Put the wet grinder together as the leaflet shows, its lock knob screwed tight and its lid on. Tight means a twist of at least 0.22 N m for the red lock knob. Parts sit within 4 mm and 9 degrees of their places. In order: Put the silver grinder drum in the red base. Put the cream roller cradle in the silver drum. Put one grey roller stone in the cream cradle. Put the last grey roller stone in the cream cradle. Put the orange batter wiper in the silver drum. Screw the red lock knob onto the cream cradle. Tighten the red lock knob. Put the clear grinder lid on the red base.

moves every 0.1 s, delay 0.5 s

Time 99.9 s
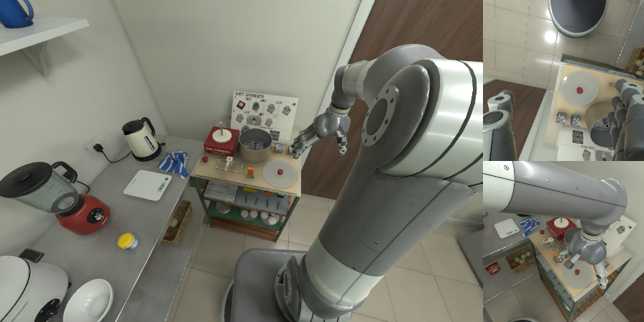C551 R577626367501600499400501506152t500408676i530590678m500590678r470590678e545527279

hold
B504500505
B513500516
B525501532
B536502547
R498501503 B545502558
B550503564
R499500501 B553503568
B552503566
B548503561
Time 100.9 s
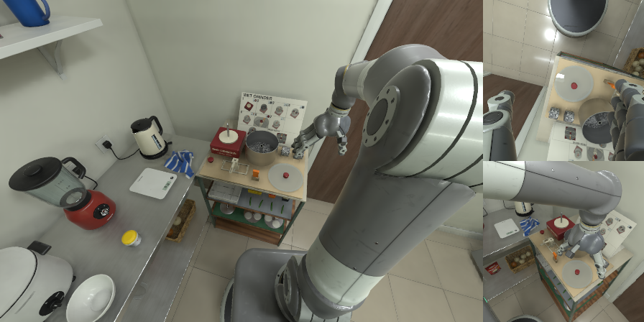C551 R576626368500600500400500506152t500408676i530590678m500590678r470590678e545527279

B541502553
B532501539
R501499498 B520501525
hold
R502499497
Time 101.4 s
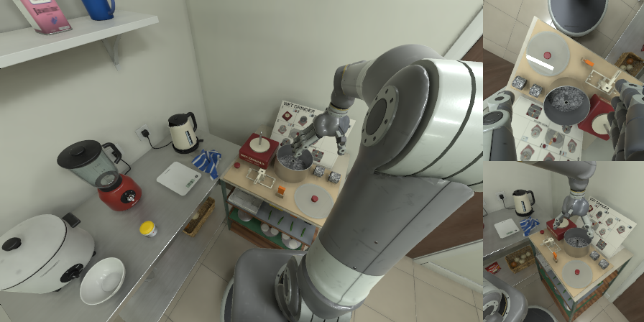C551 R576626368500600499400501506152t500408676i530590678m500590678r470590678e545527279

hold
hold
hold
hold
hold
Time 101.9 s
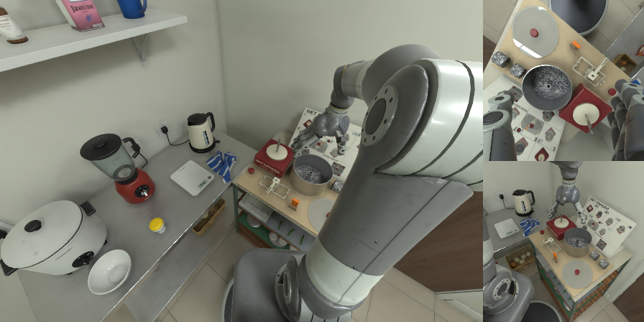C551 R577626368501600499400501506152t500408676i530590678m500590678r470590678e545527280

hold
hold
R504508505500499500500t500505500i500495500m500495500r500495500
R509516511500497500500t500512500i500488500m500488500r500488500
R515526517500492500500i500489500m500489500r500489500
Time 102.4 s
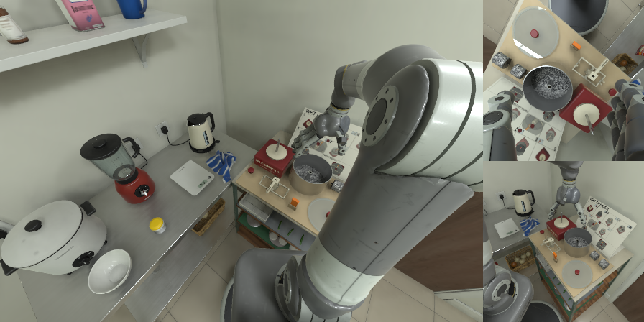C551 R577626368501600499400501506152t500408676i530590678m500590678r470590678e545527279

R519533521500488500500t500510499i500490499m500490499r500490499
R520536521500486500500t500508499i500490499m500490499r500490499
R520536520501486500500t500507500i500489500m500489500r500489500
R519537520501486500500t500506500i500495500m500495500r500495500
R518538519501485500500t500507500i500495500m500495500r500495500
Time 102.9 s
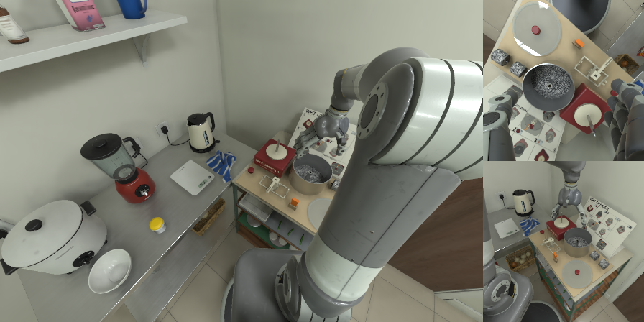C551 R580633372501600499400501500138t500418677i530579679m500579679r470579679e547529286

R516538517501486499500i500499500m500499500r500499500
R513535515501488499500t500504501i500494500m500494500r500494500
R508528510501492500500t500500499i500498500m500498500r500498500
R504521505501496500500t500501500
R501511501t500513500i500493500m500493500r500493500
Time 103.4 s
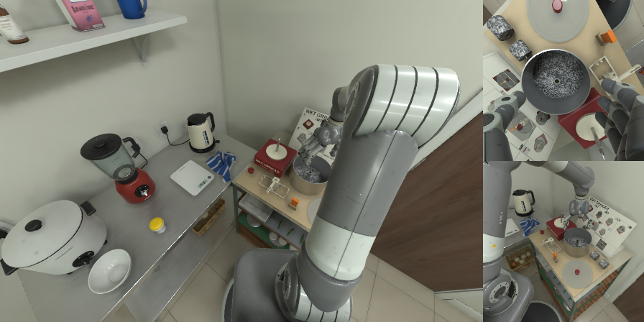C551 R591653383500600498404500473116t500428676i530568678m500568678r470568678e554538305

R500503500t500503500i500501500m500501500r500501500
R500500500501500500500
R500500500
R500502500
R500512500
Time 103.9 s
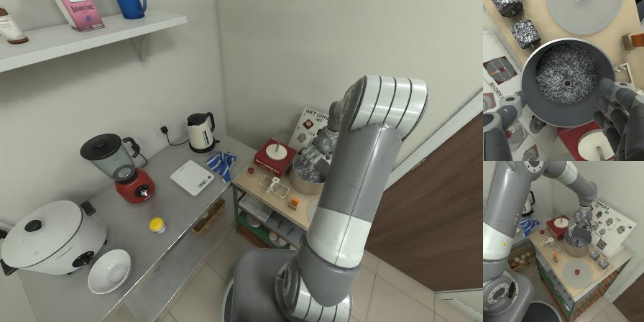C551 R595667388501600499408500461107t500433676i530563678m500563678r470563678e559545313

R500525500
R500537500
R500541501e503516518
R499536500
R499527499
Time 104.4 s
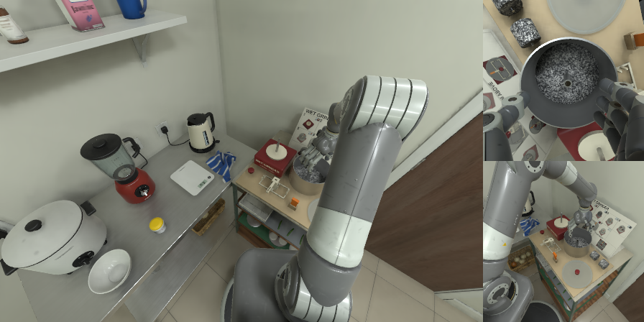C551 R595669388501600499408500461107t500434676i530565678m500565678r470565678e560545314

R500515499
hold
hold
hold
hold
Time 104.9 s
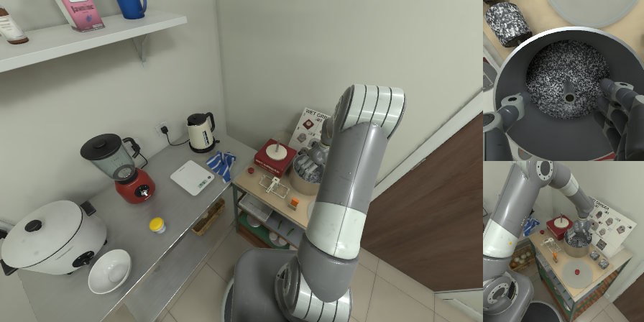C551 R595688388501600499408500461107t500434676i530565678m500565678r470565678e562554322

Rt500499500
Rt500490499i500508499m500508499r500508499
Rt500472495i500525496m500525496r500525496
Rt500457487i500538490m500538490r500538490
Rt500456481i500539486m500539486r500539486
R504499501m500527487
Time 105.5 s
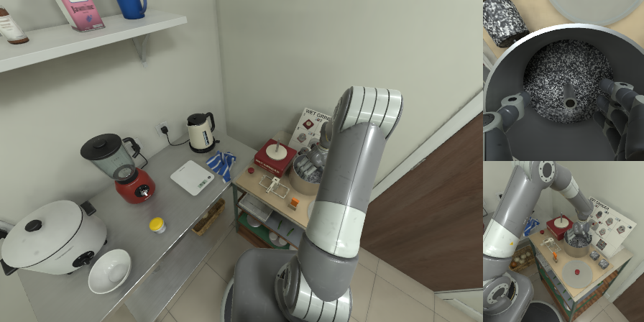C551 R595689388501600499408500461107t500434676i530565678m500565678r470565678e562554323

Rt500458479m500521489
Rt500452473i500530484m500524486r500530484
Rt500447467i500535481m500529483r500535481
Rt500440461i500540477m500534479r500540477
Rt500435458i500544473m500538475r500544473
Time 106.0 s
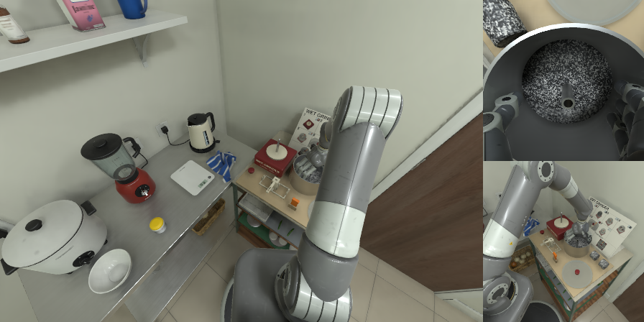C551 R594689388501600500408501461149t500423677i530588675m500595672r470588676e562554323

Rt500432455i500549468m500543470r500549468
Rt500431455i500553463m500546465r500553463
Rt500430455i500557455m500548461r500558455
Rt500428455i500559448m500549456r500559448
Rt500426455i500559447m500551453r500559447
Ri500558448m500551451r500558448
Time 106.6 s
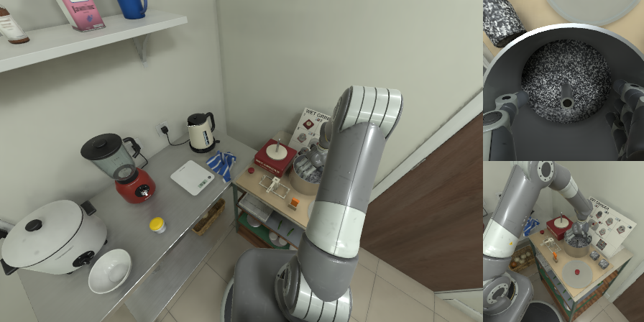C551 R594689388501600500408501461139t500431678i530586677m500594674r470586677e562554323

Rt500425455i500556450m500549454r500556450
Rt500426454i500554451m500547455
Ri500553453m500546457r500553453
Ri500552454m500544458r500552453
Ri500551455m500543460r500552455
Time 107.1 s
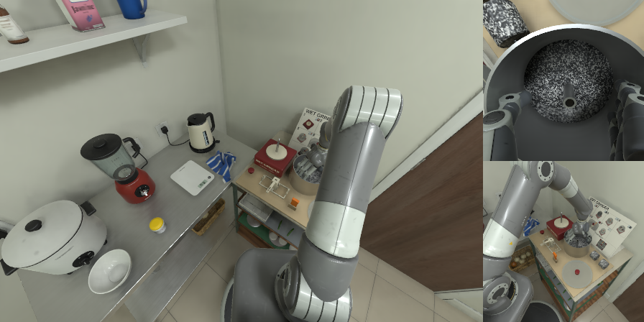C551 R595689388502600500408502461139t500435680i530591679m500598676r470591679e561553322

Ri500550456m500542461r500551456
Rt500427455i500549457m500541462r500550457
Ri500548458m500540462r500549457
Ri500547459m500539464r500548458
Ri500546460m500537465r500547460
Ri500545461m500536466r500546460
Ri500544462m500534468r500545461
Rt500429455i500543463m500534467r500544462
Ri500542463m500531469r500543463
Ri500541464m500533468r500542463
Rt500430456i500540465m500531470r500541464
Ri500540465m500534468r500540465
Ri500538466m500532469r500540465
Rt500431455i500539465m500532469r500539465
Ri500538466m500535467r500540465
Ri500541465m500533469r500539466
Ri500539466m500533469r500541465
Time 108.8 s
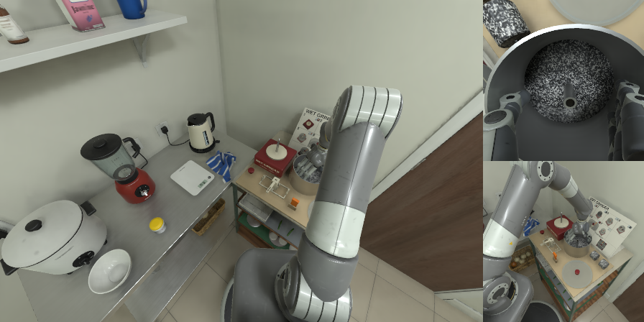C551 R595689388502600500408502461142t500431681i530590680m500596677r470590680e562553322

Rt500431454i500541464m500536467r500539465
R502499500t500432455i500539465m500533468r500542464
R502493501i500542464m500534468r500540465
R502485501i500540465m500536467r500542464
R502476501i500542464m500533468r500540465
R500467501t500431454i500540465m500534468r500542464
R498459501i500542464m500536467r500540465
R496454502i500540465m500534468r500542464
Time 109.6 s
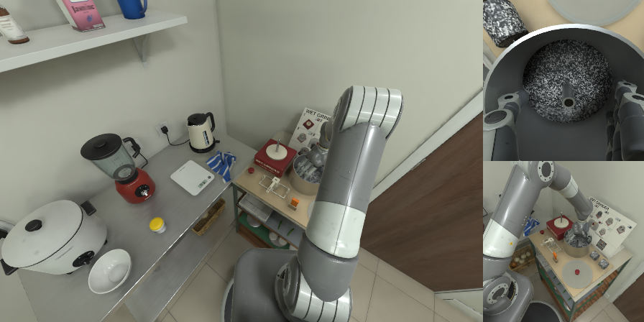C551 R594689388501600500408501461142t500430680i530588681m500595678r470588681e562553322

R494450504i500542464m500534468r500540465
R490449507i500540465m500536467r500542464
R488449511t500431453i500542464m500534468r500540465
R485452513i500540465m500534468r500542464
R482454515501500500500i500542464m500537467r500541465
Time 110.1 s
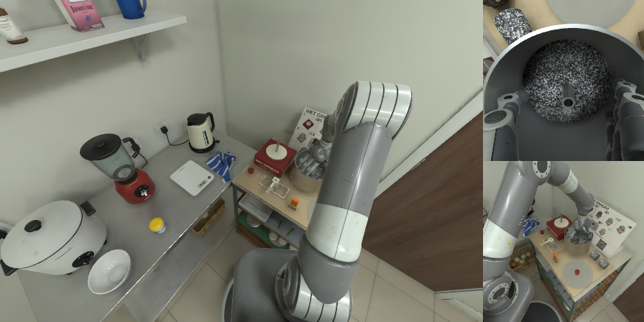C551 R594676388501600499408501461142t500429680i530588681m500594678r470587681e559547315

R477457517t500434456i500541465m500534468r500543464
R472461520t500434455i500543464m500535468r500541465e486499501
R469466522i500541465m500537466r500543464
R468471524t500436456i500543464m500535468r500541465
R467475525t500435456i500542465m500538466r500544464
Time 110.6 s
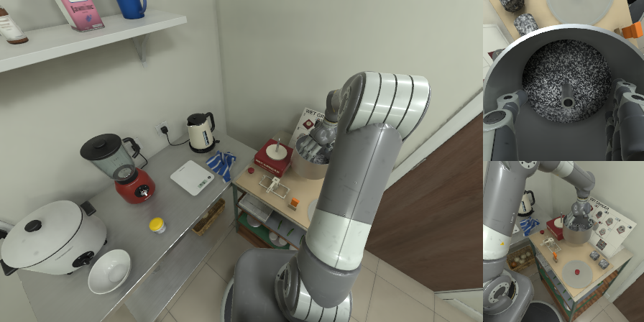C551 R588653393501600499408501461143t500427680i530587681m500593679r470587681e554541309

R465480526i500544463m500536467r500542464
R463484526i500542465m500538466r500544464
R463489526i500544463m500536467r500542464
R468493524i500542465m500538466r500544464
R478499517i500544463m500536467r500542464
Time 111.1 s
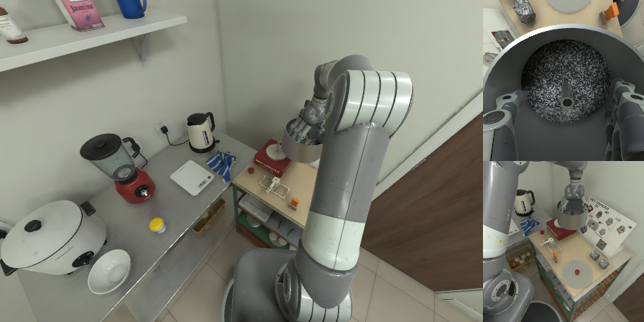C551 R573636405502600500408501461142t500427680i530586682m500592679r470586682e548543313

R488504509i500542465m500538466r500544464
R496506502i500544463m500536467r500542464
R500507499i500542465m500538466r500544464
R500508497i500544463m500536467r500542464
R500507498i500542465m500538466r500544464
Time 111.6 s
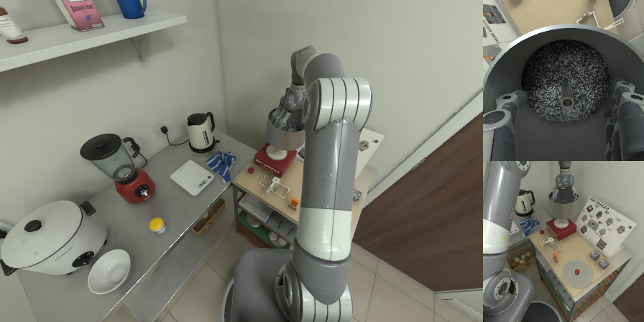C551 R554633419502600500408501461142t500427680i530586682m500593679r470586682e543551322

R500500498i500544463m500536467r500542464
R500494498500500500500i500542465m500538466r500544464
Ri500544463m500536467r500542464
Ri500542465m500538466r500544464
Rt500433455i500544463m500536467r500542464
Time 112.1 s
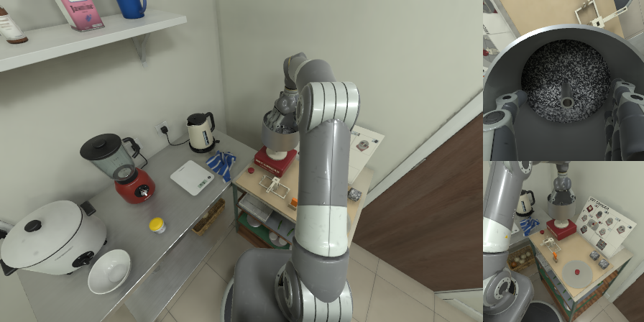C551 R552641421501600500408501461142t500428679i530586682m500592679r470586682e542552324

Ri500542464m500538466r500544463
Ri500544463m500536467r500542464
Ri500542465m500538466r500544464
Ri500544464m500536468r500542465
Ri500542465m500538466r500544464
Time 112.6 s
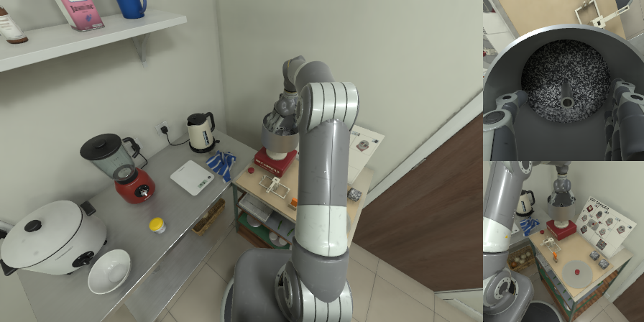C551 R552642421502600500408502461142t500427680i530586682m500592679r470586682e542552324

Ri500544463m500536467r500542464
Rt500432453i500542464m500538466r500544463
R500494498t500433454i500544463m500536467r500542464
R500499498500500501500t500433455i500542465m500538466r500544464
R500504498499500502500i500544463m500536467r500542464
R500508498t500434454i500542464m500538466r500544463
R501511499t500436454i500544463m500536467r500542464
R501514498i500542464m500538465r500544463
R501519499i500544463m500536467r500542464
R501522499t500434455i500542464m500538466r500544463
R501521499i500544463m500536467r500542464
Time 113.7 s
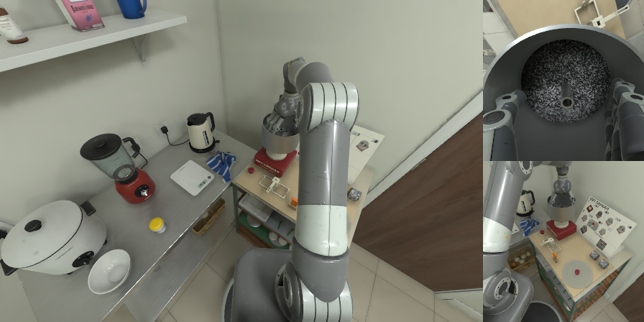C551 R552645421500600499408500461144t500425680i530586682m500592679r470586682e543553325

R501514499i500542465m500538466r500544464e497505505
R501509499i500544463m500536467r500542464
R501506499i500542465m500538466r500544464
R501505499i500544463m500536467r500542464
R501501499i500542465m500538466r500544464
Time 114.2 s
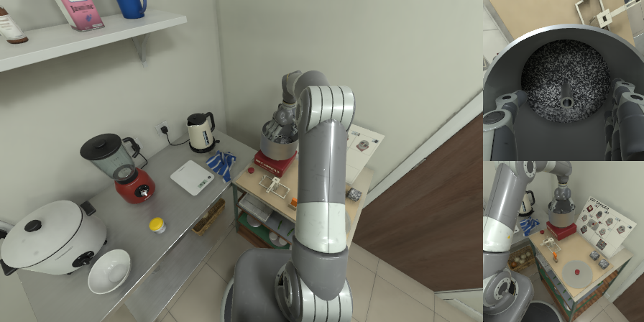C551 R552658421500600499408499461142t500427680i530586682m500592679r470586682e543557328

Ri500544463m500536467r500542464
Ri500542465m500538466r500544464
Ri500544463m500536467r500542464
Rt500433455i500542465m500538466r500544464
Ri500544463m500536467r500542464
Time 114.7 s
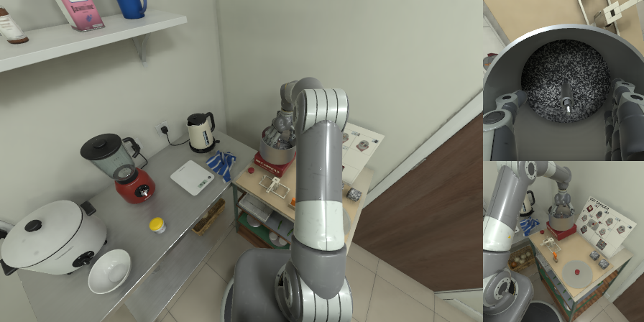C551 R552664421500600499408500461142t500427680i530586682m500592679r470586682e543559330

Ri500542464m500538465r500544463
Rt500434454i500544463m500536467r500542464
Ri500542464m500538466r500544463
Ri500544463m500536467r500542464
Rt500435454i500542464m500538465r500544463
Ri500544463m500536467r500542464
Rt500434455i500542465m500538466r500544464
Rt500433455i500544463m500536467r500542464
Ri500542465m500538466r500544464
Ri500544463m500536467r500542464
Ri500542464m500538465r500544463
Ri500544463m500536467r500542464
Ri500542464m500538465r500544463
Ri500544463m500536467r500542464
Ri500542464m500538465r500544463
Rt500433454i500544463m500536467r500542464
Ri500542464m500538465r500544463
Ri500544463m500536467r500542464
Rt500433454i500542464m500538466r500544463
Ri500544463m500536467r500542464
Rt500433453i500542465m500538466r500544464
Rt500435455i500544463m500536467r500542464
Rt500435454i500542464m500535467r500544463
Ri500544463m500536467r500542464
Rt500435455i500542464m500538466r500544463
Ri500544463m500538466r500542464
Rt500433455i500542464m500538466r500544463
Ri500544463m500536467r500542464
Ri500542464m500538466r500544463
Rt500433454i500544463m500538466r500542464
Ri500542464m500538466r500544463
Rt500433454i500544463m500538466r500542464
Rt500432452i500542464m500538466r500544463
Rt500433453i500544463m500536467r500542464
Rt500434454i500542464m500538466r500544463
Rt500434455i500544463m500538466r500542464
Rt500434455i500542464m500535467r500544463
Ri500544463m500536467r500542464
Rt500434454i500542464m500536467r500544463
Ri500544463m500538466r500542464
Ri500542464m500536467r500544463
Rt500457480i500513488m500506491r500513488
Rt500491495i500495494m500489497r500495494
Rt500498496i500495496m500488499r500495496
Rt500504498i500492499m500485501r500492499
Rt500503499i500487501m500484502r500487501
Rt500503499m500487501
R501499500t500504499i500495500m500494500r500495500
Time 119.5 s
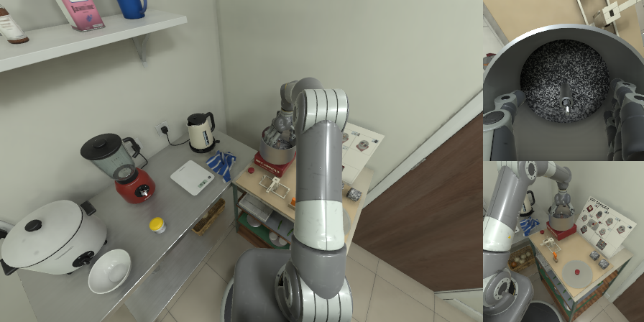C551 R551665421499600499408498461146t500420678i530581679m500588677r470581679e543559330

R501488500t500499500m500499500
R500476499t500507502i500493501m500493501r500493501
R500467499t500522502i500485501m500485501r500485501
R500463497t500502499i500499500m500499500r500499500
R498461490t500504499i500501500m500501500r500501500
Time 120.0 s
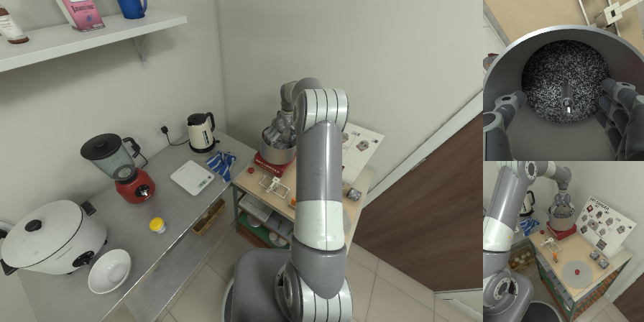C551 R552664421500600499408500461116t500428676i530568678m500568678r470568678e543559330

R495461480t500494498i500498499m500498499r500498499
R493472465t500506498i500490499m500490499r500490499
R492486454t500510498i500490499m500489499r500490499
R493500449499504500500t500512499i500488500m500488500r500488500
R493512449499509500500i500488500m500488500r500488500
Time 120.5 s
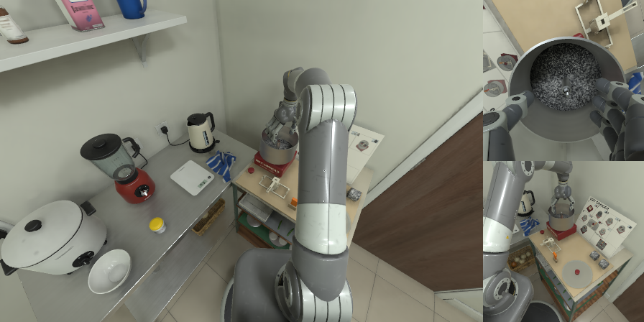C551 R552647419500600499408500461102t500436677i530562679m500562679r470562679e543552324

R492524453499522501500t500506500i500488500m500488500r500488500
R492533458499534502500t500509500i500495500m500495500r500495500
R494540464499540502500t500512500i500495500m500495500r500495500e490495490
R495545470499541501500t500501500i500499500m500499500r500499500
R496548478499540501500t500507499i500494499m500494499r500494499
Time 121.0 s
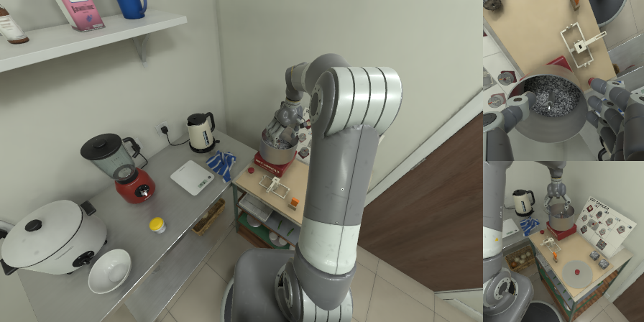C551 R548641396500600500406500467077t500446676i530547678m500547678r470547678e541536304

R498548486500536501500t500503500i500497500m500498500r500498500
R500540492501525501500t500505500i500498500
R499529496501513500500t500505500i500498500m500498500r500498500
R499515499500505500500t500514498i500493499m500492499r500492499
Rt500502500i500499500m500499500r500499500
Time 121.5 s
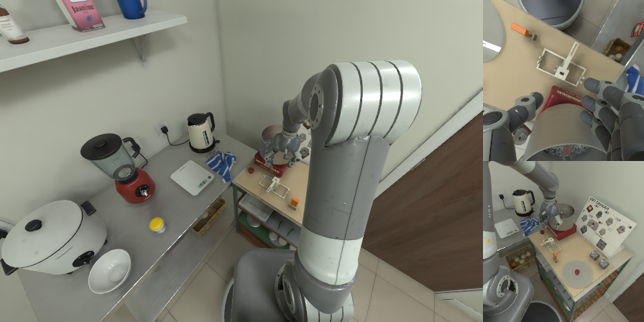C551 R545664377497600500407497538061t500455676i530539678m500539678r470539678e536534300

Rt500498501i500502501m500503501r500502501
Ri500504501r500504501
R500501500t500498500i500502500m500501500r500501500
R501511500
R502520499
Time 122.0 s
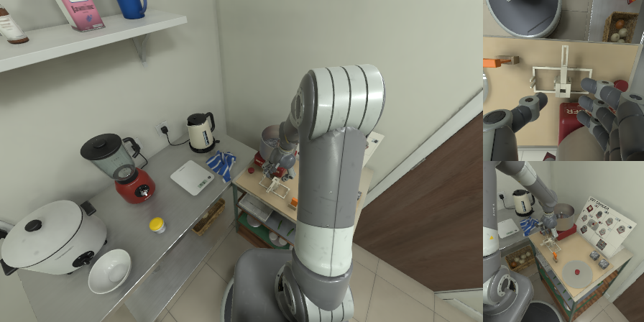C551 R545677375497600501420497560044t500466675i530533677m500533677r470533677e535538306

R501523499
R500521501
R500517500501500500500
R500513500
R500507500
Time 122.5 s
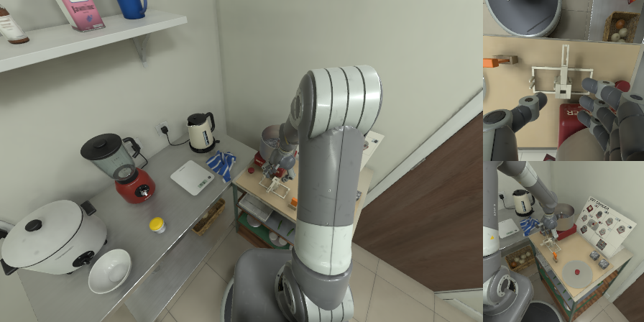C551 R545682375497600501420497560052t500462675i530537678m500536678r470536678e535540309

hold
hold
R499500499t500503500i500496500m500496500r500496500
R498500500t500511500i500488500m500488500r500488500
hold
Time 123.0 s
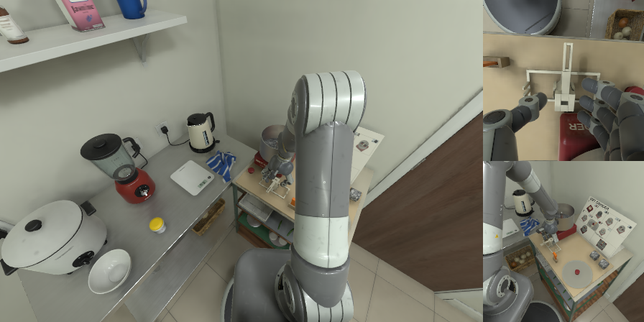C551 R545690375497600501420497560051t500462675i530537678m500536678r470536678e535543314

R499498500t500511500i500489500m500489500r500490500
R500488498t500504500i500495500m500495500r500495500
R500474496t500500501i500496500m500501500r500497500
R500460494t500509497i500497499m500495498r500496499
R499451492t500520493i500492497m500489496r500491497
R499448492t500526490i500488496m500485496r500487496
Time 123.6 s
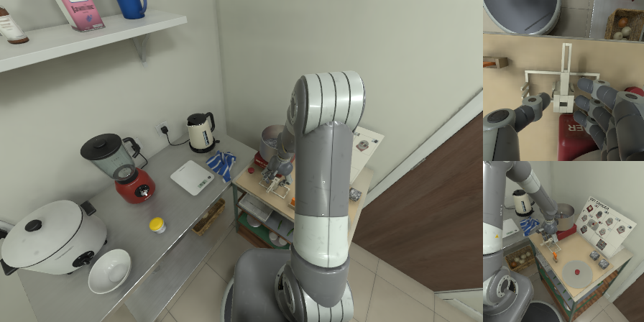C551 R545690375497600502420497560031t500471675i530525678m500525678r470525678e535543314

R499447493t500517493r500490497
R500446495t500489506i500506503m500506503r500507503
R500446497499501500500t500483508
R500446501499504500500
R500447505499510500500
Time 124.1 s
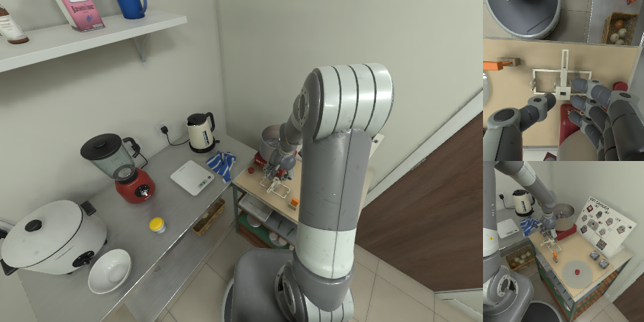C551 R544671372497600502420496559011t500484672i530518676m500518676r470517676e536533297

R501453510499525500500
R503461513499540501500
R503468517499548501500t500499500
R503472521499550500500
R503476525499550500500e490506518
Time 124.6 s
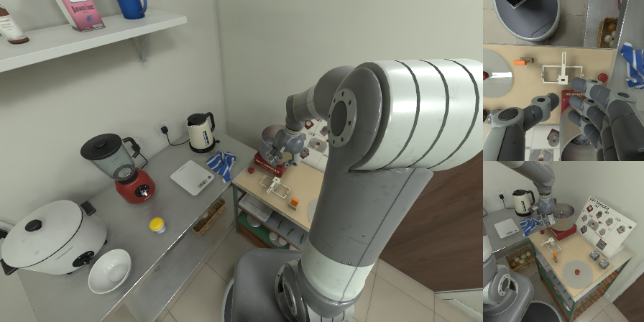C551 R544639371497600503424496565020t500478676i530521678m500521678r470521678e538527280

R504480527499549500500
R504486530500549500500
R505490532500550500500
R505496534500550500500
R504501536500549500500
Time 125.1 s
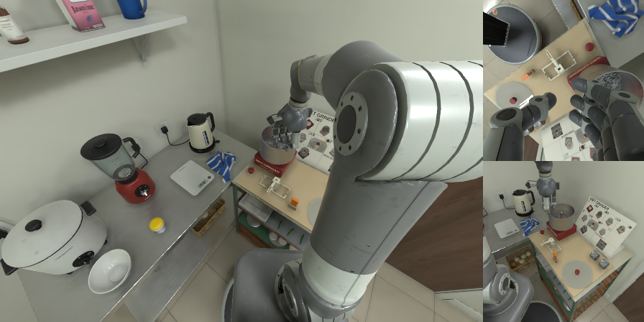C551 R545622379499600504492496600022t500476676i530521678m500521678r470521678e536528283

R503505536501549500500
R503509535501549500500
R504513532501549500500
R505517529501549500500
R504521527500548500500e489531533
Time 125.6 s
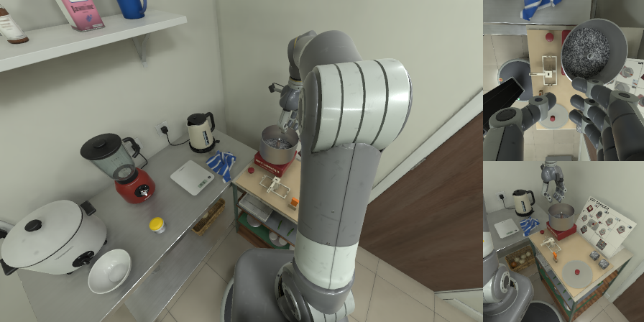C551 R548616397502600502576497565022t500476676i530521678m500521678r470521678e529536301

R503525525500544500500
R502526518501530500500
R503523510501516500500
R503512503501506500500
R501504500
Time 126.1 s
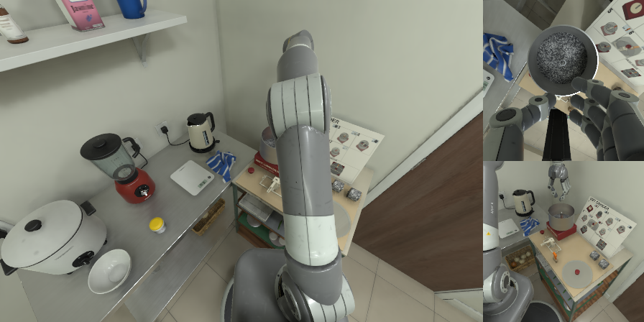C551 R550623414503600499597497476022t500476676i530521678m500521678r470521678e523551322

R500500499501500500500
hold
hold
R499492491500495500500t500496500i500504500m500504500r500504500
R497484482500488500500t500488500i500512500m500512500r500512500
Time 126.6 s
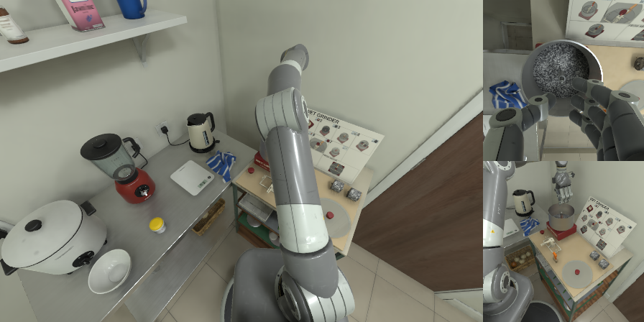C551 R551633421503600498580497440022t500476676i530521678m500521678r470521678e522559328

R496477474500474500500t500485500i500515500m500515500r500515500
R497476471500461499500m500512500
R497480470500454499500
R496485469499452500500
R495489467499453500500
